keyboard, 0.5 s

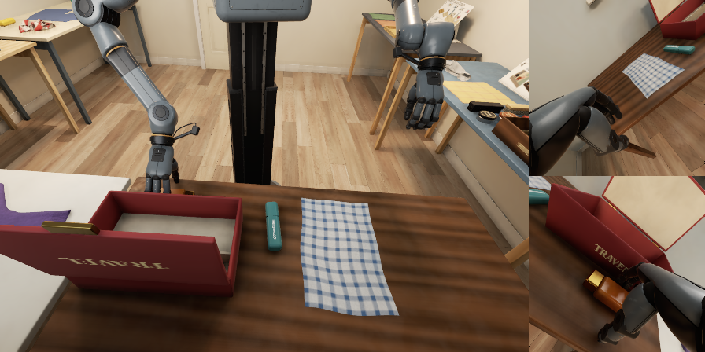R -262 561 519, 1 100 -7, -6 -7 -100, 84, tips 17 -4 123, 28 97 125, 6 98 124, -17 97 121. L 442 375 651, -1 100 1, 10 -1 99, 32, tips 17 -23 124, 26 -71 125, 6 -71 125, -15 -71 121. Base. Camera 582, 2 69 73, 100 -3 0

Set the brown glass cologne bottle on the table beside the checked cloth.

R> a1 f2 i1 x8 thumb 0 7 0 index 0 -5 0 middle 0 -6 0 ring 1 -6 0 L> x1
